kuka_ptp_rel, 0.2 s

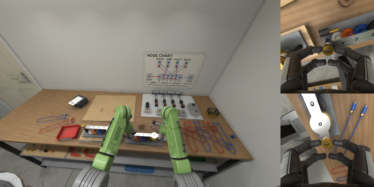R joints -7 -13 56 73 112 157 140, 474 -148 86, 0 0 -100, 94 -35 0, 24, tips 19 -20 131, 18 20 131, -18 10 127, -18 -10 127. L joints -13 -25 87 42 132 131 -146, 474 112 86, 0 0 -100, -35 -94 0, 25, tips 18 23 131, 18 -18 131, -18 -9 127, -18 9 128. Torso joints 770. Base. Camera 119 3 768, 77 3 -63, 3 -100 0

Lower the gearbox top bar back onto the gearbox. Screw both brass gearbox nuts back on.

R: PTP_REL {A1 0.33, A2 -0.29, A3 3.67, A4 -5.35, A5 4.39, A6 -5.09, A7 -20.33}
R: GRIP(34.3)
R: SET_thumb({thumb_x 0.0, thumb_y -4.0, thumb_z 0.5})
R: SET_index({index_x 0.0, index_y 3.8, index_z 0.5})
R: SET_middle({middle_x 0.0, middle_y 9.2, middle_z 2.5})
R: SET_ring({ring_x 0.0, ring_y -9.2, ring_z 2.5})
L: PTP_REL {A1 -1.12, A2 1.56, A3 -4.38, A4 4.44, A5 -2.03, A6 3.01, A7 23.70}
L: GRIP(34.0)
L: SET_thumb({thumb_x 0.0, thumb_y 2.0, thumb_z 0.0})
L: SET_index({index_x 0.0, index_y -6.3, index_z 0.3})
L: SET_middle({middle_x 0.0, middle_y -10.2, middle_z 1.9})
L: SET_ring({ring_x 0.0, ring_y 10.2, ring_z 1.9})
SET_torso({t1 1.6})
